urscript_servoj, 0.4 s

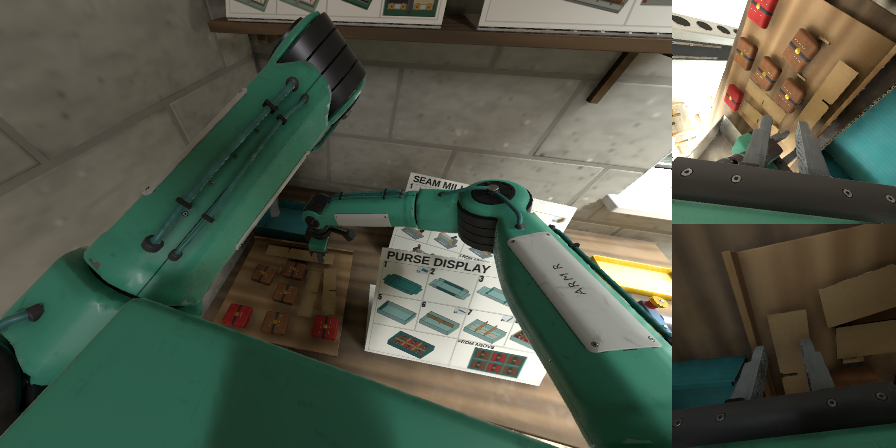R joints 84 -12 -113 72 88 -67 -11, 519 190 902, 5 1 -100, -99 -12 -5, 37. L joints 113 -18 136 91 48 87 68, 517 329 1060, -51 -27 -82, 72 38 -58, 26. Torso joints 740. Base. Head 17 49. Camera 129 23 1529, 63 20 -75, 29 -96 0
servoj([1.4643, -0.2030, -1.9662, 1.2587, 1.5319, -1.1692, -0.1877]) # right
rq_move(170) # right
servoj([1.9738, -0.3056, 2.3663, 1.5831, 0.8348, 1.5127, 1.1830]) # left
rq_move(195) # left
set_torso([0.740])
set_base([0.000, 0.000, 0.0000])
set_head([0.2990, 0.8482])

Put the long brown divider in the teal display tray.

servoj([1.4304, -0.2095, -1.9643, 1.2168, 1.5675, -1.1798, -0.2343]) # right
rq_move(173) # right
servoj([1.9754, -0.3046, 2.3650, 1.5811, 0.8328, 1.5160, 1.1834]) # left
set_torso([0.739])
set_head([0.3014, 0.8477])
